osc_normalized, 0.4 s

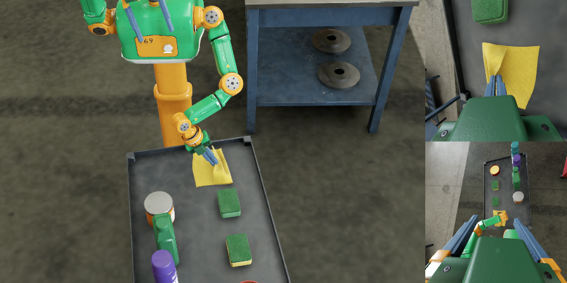R 317 37 1413, 40 30 -87, 6 -95 -31, 80. L 326 179 868, -4 42 -91, 24 -88 -42, 2. Camera 1494 255 2271, -67 -4 -74, -2 100 -4

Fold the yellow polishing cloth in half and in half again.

[0.001, -0.003, 0.000, 0.000, 0.000, 0.000, -1.00, 0.016, -0.140, -0.021, 0.093, -0.110, 0.233, 0.93]
